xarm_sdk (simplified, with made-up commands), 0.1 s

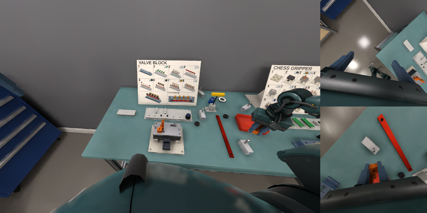R 302 -511 950, 0 -1 -100, 65 76 0, 22. L 403 400 1209, 24 8 -97, 34 -94 0, 110. Base. Head -10 45. Camera 109 -14 1395, 70 -12 -71, -17 -98 0
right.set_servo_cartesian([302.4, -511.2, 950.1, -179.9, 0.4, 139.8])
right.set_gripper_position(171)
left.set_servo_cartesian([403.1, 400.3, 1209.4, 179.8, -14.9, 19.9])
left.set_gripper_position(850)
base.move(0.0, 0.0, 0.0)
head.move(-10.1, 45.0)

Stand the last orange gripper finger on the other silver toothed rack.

right.set_servo_cartesian([313.2, -476.0, 955.5, -180.4, 0.2, 161.2])
right.set_gripper_position(0)
left.set_servo_cartesian([403.3, 400.1, 1209.5, 179.8, -14.9, 19.9])
